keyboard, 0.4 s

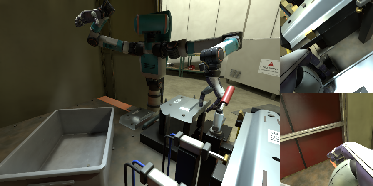R -311 -118 912, 1 65 -76, -99 -11 -11, 93, tips 15 -10 122, 21 103 119, 4 105 123, -13 105 119, -28 102 98. L 289 269 572, -41 90 17, -68 -42 60, 19, tips 15 -32 121, 21 -67 123, 4 -66 122, -12 -67 120, -27 -69 107. Camera 468, 0 33 94, 100 1 0

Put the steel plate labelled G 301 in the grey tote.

L> f4 z4 thumb -1 9 2 index 0 -3 0 middle 0 -2 1
